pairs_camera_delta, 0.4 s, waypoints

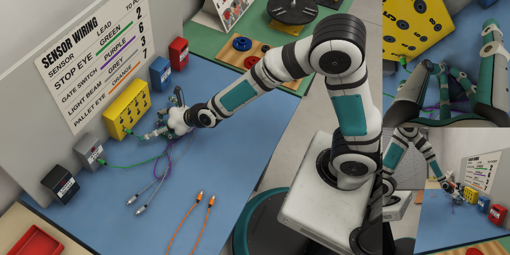R -101 -13 1153, -65 12 75, 61 67 42, 10, tips 0 -9 143, 99 -32 141, 12 8 146, -13 9 145, -100 -32 140. Base. Camera 958, -1 -58 -82

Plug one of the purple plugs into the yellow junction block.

position x=+0 y=+0 z=-1 rotation rx=+0.5 ry=+0.1 rz=-0.2 grip=+7 thumb thumb_x=+0 thumb_y=-7 thumb_z=+4 index index_x=+12 index_y=-4 index_z=-9 middle middle_x=-3 middle_y=+7 middle_z=+1 ring ring_x=+4 ring_y=+6 ring_z=+1 little little_x=-11 little_y=-3 little_z=-9 | base forward=+0 left=+0 turn_left=+0.0
